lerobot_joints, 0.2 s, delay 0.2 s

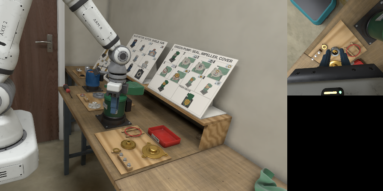R joints 5 11 125 -1 44 34, 455 -39 944, 0 -1 -100, 63 78 -1, 27. Torso joints 455. Camera 137 -709 1292, 52 78 -35, 85 -51 14
{"j1.pos": 5.3, "j2.pos": 11.3, "j3.pos": 125.2, "j4.pos": -0.8, "j5.pos": 43.5, "j6.pos": 34.3, "grip.pos": 24, "t1.pos": 455.0}

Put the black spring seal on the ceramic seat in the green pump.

{"j1.pos": -6.1, "j2.pos": 9.9, "j3.pos": 112.5, "j4.pos": -0.3, "j5.pos": 58.0, "j6.pos": 45.2, "grip.pos": 19, "t1.pos": 455.0}
